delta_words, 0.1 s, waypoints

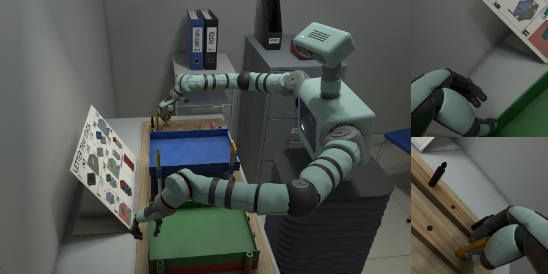R -169 816 1470, 0 100 0, -99 0 -13, 6, tips 13 29 104, 18 48 105, 3 46 105. L -142 756 694, 0 100 0, 99 0 13, 28, tips 13 -19 104, 18 -60 105, 4 -59 105. Base. Camera 888, 1 53 85, 100 -3 0

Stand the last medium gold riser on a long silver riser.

R up 35 close 6t501508498i499494498m500498499 L right 0 open 1t500500500i500500499m499500500 B500501500
